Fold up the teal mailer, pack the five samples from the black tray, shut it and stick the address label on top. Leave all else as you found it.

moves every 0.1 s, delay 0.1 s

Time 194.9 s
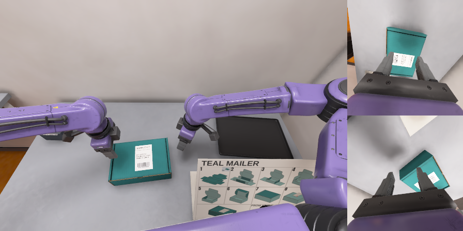C553 R511644324483598498461491408060e598564308 L446631312500600504489496599060e383547264 E491553

hold
hold
hold
hold
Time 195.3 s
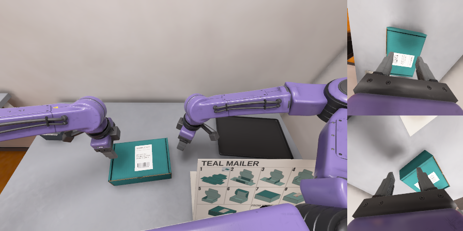C553 R511644324483598498461491408060e598564307 L446631312500600504489496599060e383547264 E491553

hold
hold
hold
hold
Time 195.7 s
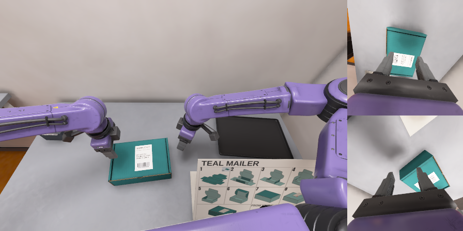C553 R511644324483598498461491408060e598564307 L446631312500600504489496599060e383547264 E491553

done
